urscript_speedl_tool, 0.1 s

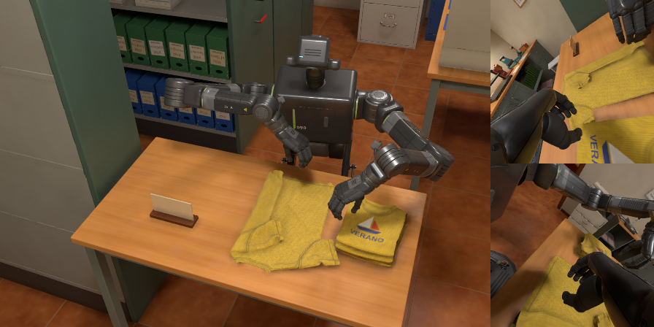R 118 1131 1379, 0 100 0, 92 0 -38, 29, tips 15 25 124, 21 69 126, 4 69 125, -12 69 121, -28 71 109. L 244 1111 1114, 0 100 0, 100 0 1, 29, tips 15 -25 124, 21 -69 125, 4 -69 125, -13 -69 122, -28 -71 109. Base. Camera 1260, -3 64 77, 100 5 0

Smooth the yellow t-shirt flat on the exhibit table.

speedl(in_tool([0.016, 0.154, 0.052, 0.00, 0.01, -0.14]), a=5) # right
rq_move(179) # right
set_thumb([0.000, 0.000, 0.000]) # right
set_index([0.000, 0.000, 0.000]) # right
set_middle([0.000, 0.000, 0.000]) # right
set_ring([0.000, 0.000, 0.000]) # right
set_little([0.000, 0.000, 0.000]) # right
speedl(in_tool([-0.112, -0.047, 0.043, 0.00, 0.03, 0.19]), a=5) # left
rq_move(178) # left
set_thumb([0.000, 0.000, 0.000]) # left
set_index([0.000, 0.000, 0.000]) # left
set_middle([0.000, 0.000, 0.000]) # left
set_ring([0.000, 0.000, 0.000]) # left
set_little([0.000, 0.000, 0.000]) # left
set_base([0.000, 0.000, 0.00])
